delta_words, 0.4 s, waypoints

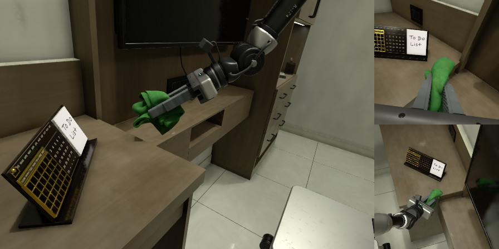R -65 222 556, -82 56 -9, -11 0 99, 21. Camera 1095, 4 42 91, 99 -10 0

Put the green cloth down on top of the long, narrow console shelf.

R left 48 down 63 away 144 cw 15 tipright 1 close 9
